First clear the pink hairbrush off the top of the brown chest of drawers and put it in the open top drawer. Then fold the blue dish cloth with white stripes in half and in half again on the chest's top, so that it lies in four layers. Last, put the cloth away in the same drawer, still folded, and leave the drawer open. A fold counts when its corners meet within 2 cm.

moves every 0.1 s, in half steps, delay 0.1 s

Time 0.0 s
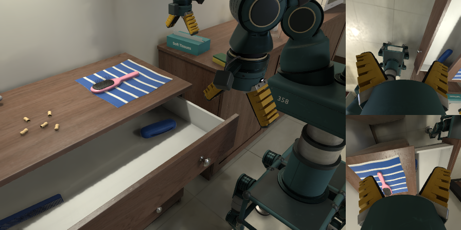C536 R513583505500600500571500429087e571476486 L538574359500600500429500571087e614489367

hold
R500504500 L500504500
R500516500e500516500 L500516500e500516500
R500532500e500532500 L500532500e500532500
R500544500e500544500 L500546500e500544500
R500552500e495546503 L500552500e498546499
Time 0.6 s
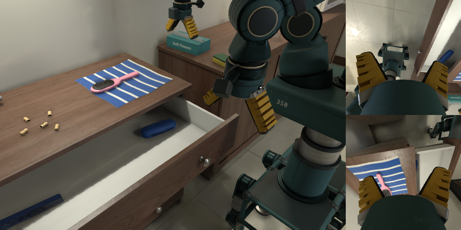C536 R513587505500600500571500429087e571479486 L538578359500600500429500571087e613493366

R500554500e493548502 L500554500e496548499
R500546500e498544499 L498546499e498544499
R500542500e503542499 L500542500e500542500
R500540500e502542501 L500540500e502542501
R500542500e500544500 L500542500e500542500
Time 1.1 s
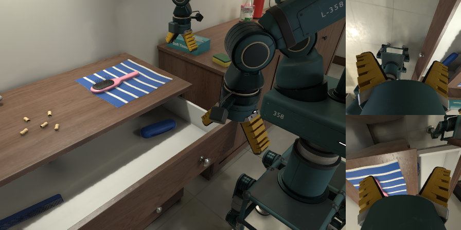C536 R513601505500600500571500429087e570491486 L538592359500600500429500571087e613504366

R500542500e500542500 L500540500e500542500
R500542500e500542500 L500542500e500542500
R502538501e503540499 L500538500e502540501
R500528500e509538497 L500528500e504538501
L500512500
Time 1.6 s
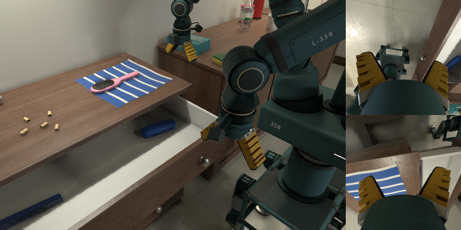C536 R513610505500600500571500429087e570502486 L538602359500600500429500571087e613515366

R500502500
hold
L500504500
hold
R496502499
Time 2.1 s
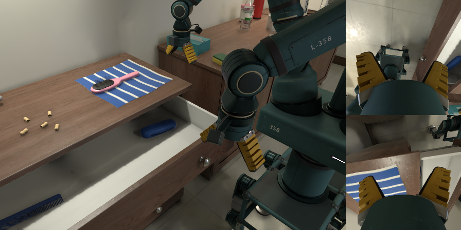C536 R513612505500600500571500429087e571505486 L537603359500600500429500571087e614518367

R465502493
R423502486
R401502481
R397502479
R402500479
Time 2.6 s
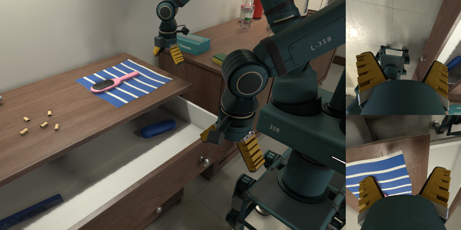C536 R497612502500600500571500429087e563509488 L537603359500600500429500571087e614518367

R398500478
R395502479
R395502479
R399502480
R399502480
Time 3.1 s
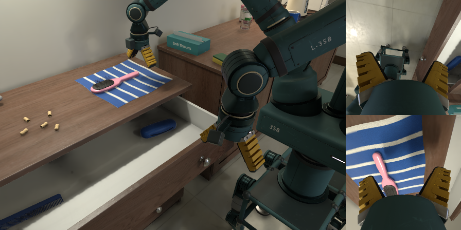C536 R471612496500600500571500429087e546521488 L538603359500600500429500571087e614518367

R399502480
R399502480
R402502479
R409502481
R435500487499502502500
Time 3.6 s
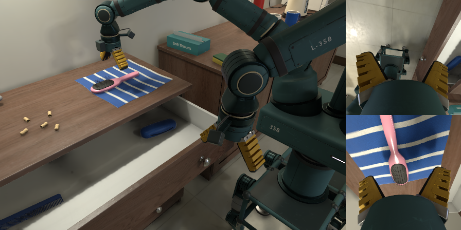C536 R447612491501600500571499429087e528540484 L538603359500600500429500571087e614518367

R470500495
R492500499
hold
hold
R498522499
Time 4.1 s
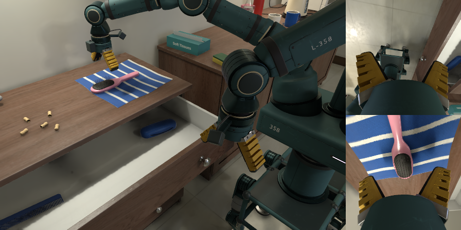C536 R439613489500600499570500429087e522550481 L538603359500600500429500571087e614518367

R493554496
R490582493
R488586492
R491572495
R497554497
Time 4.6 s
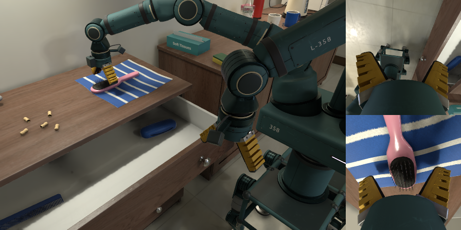C536 R437629488500600499570500429087e519558480 L538603359500600500429500571087e614518367

R498532499
R500514500
hold
R500498500502500501460
R500500500500500500460
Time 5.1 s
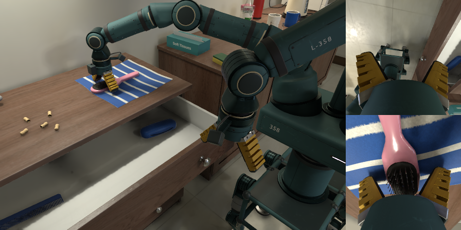C536 R436635488500600500570500429087e517562480 L538603359500600500429500571087e614518367

R500500500500500500460
hold
R500500500500500500467
hold
hold
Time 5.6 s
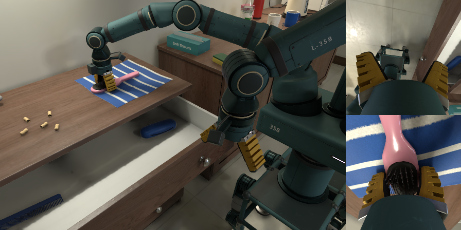C536 R436634488500600500570500429061e517562480 L538603359500600500429500571087e614518367

hold
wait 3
R500490500
R500476500
R501446498
R503424490
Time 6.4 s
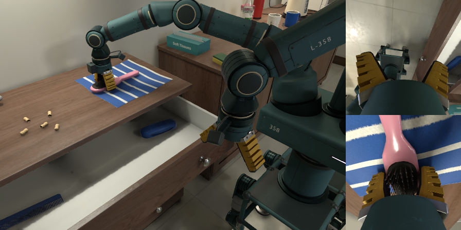C536 R436632488500600500570500429060e518561480 L537603359500600500429500571087e614518367

R509422467
R516440444
R512468456
hold
hold
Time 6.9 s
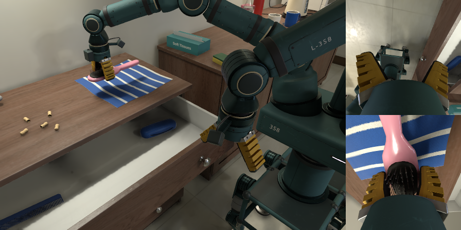C536 R439616480499600500570500429060e521549477 L538603359500600500429500571087e614518367

hold
hold
hold
R512500456
R524500413
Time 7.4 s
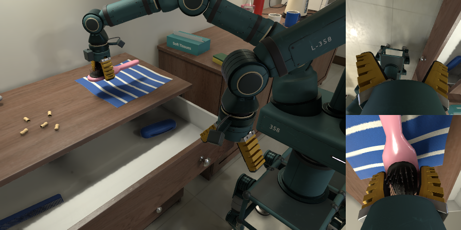C536 R439617479500600500570500429060e521549477 L538603359500600500429500571087e614518367

R530496388
R531498390
R530500394
R530500394
R529498392
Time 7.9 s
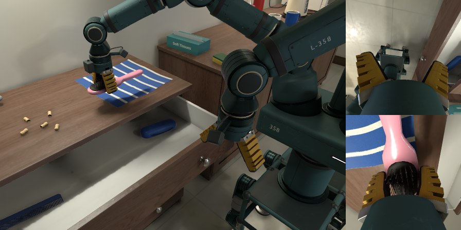C536 R446617454500600500570500429060e525540467 L537603359500600500429500571087e614518367

R529500392
R531500392501498498500
R531500392e505496459
R531500390
R527500395
